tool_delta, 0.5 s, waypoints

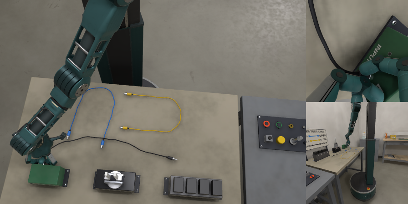R -385 1171 186, -2 93 -37, -7 -37 -93, 20, tips 0 29 105, 12 7 131, -11 6 131. Base. Camera 2020, 4 93 36, 100 -4 0

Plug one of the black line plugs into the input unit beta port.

R500502503500500500486t500501502i488493493m511493493 B500500501
